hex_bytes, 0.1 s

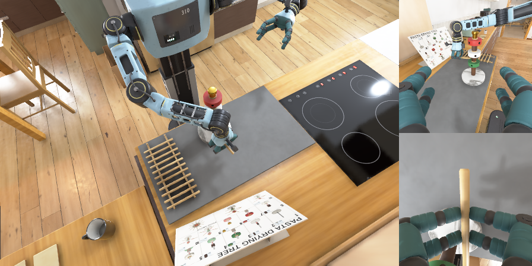R 30 818 382, 8 99 8, -81 11 -58, 4, tips 19 -11 108, 19 10 108, -19 10 108, -19 -10 108. L 251 592 757, -59 27 -76, -78 4 62, 100, tips 19 58 131, 19 -58 131, -19 -58 131, -19 58 131. Base. Camera 939, -8 88 47, 100 9 0

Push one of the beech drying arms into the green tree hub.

80B7B7801806811861FFF8008008008008008008008008008008008008008008008008008001B2800800800800800800800800800800800800800800800
